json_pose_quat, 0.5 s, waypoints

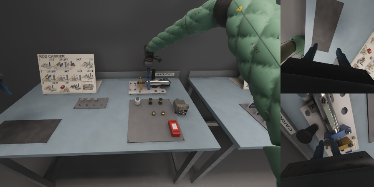R 955 -65 105, 0 0 -100, -99 16 0, 24. L 527 638 215, 0 0 -100, 100 6 0, 62. Base. Head 0 38. Camera 148 6 539, 79 0 -62, 0 -100 0
{"right": {"position": [0.955, -0.065, 0.105], "rotation": [0.002, -0.649, 0.760, -0.002], "gripper": 0.024}, "left": {"position": [0.527, 0.638, 0.215], "rotation": [0.001, 0.686, 0.727, -0.001], "gripper": 0.062}, "base": [0.000, 0.000, 0.000], "head": [-0.003, 0.658]}

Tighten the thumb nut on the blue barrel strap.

{"right": {"position": [0.954, -0.064, 0.103], "rotation": [-0.002, -0.665, 0.747, 0.001], "gripper": 0.039}}
